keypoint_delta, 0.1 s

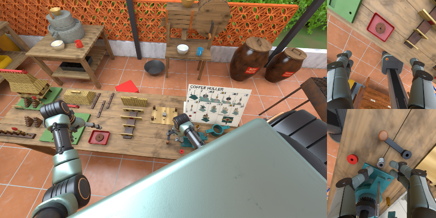R 96 849 315, 0 100 0, -44 0 90, 36, tips 0 -27 146, 12 26 147, -12 26 147. L -428 669 269, 0 100 0, 90 0 44, 126, tips 0 75 145, 12 -74 147, -12 -74 147. Base. Head -26 57. Camera 1680, 0 84 54, 100 0 0

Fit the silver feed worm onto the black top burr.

R502509501501500496497500504t500501500i500500501m500500500 L500500500 B500500500
